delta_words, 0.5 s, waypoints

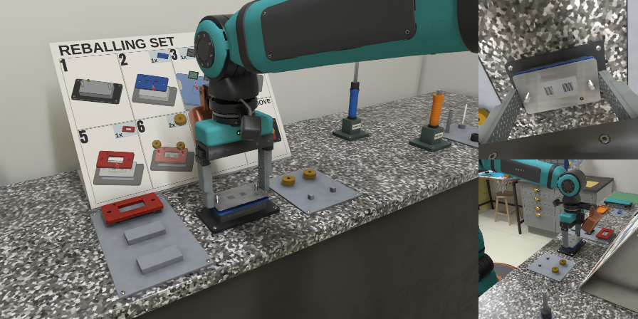R -13 282 524, 0 100 0, -87 0 -49, 91. Camera 1228, -1 40 92, 100 3 0

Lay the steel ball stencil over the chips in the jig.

R down 3 tipaway 0 close 10
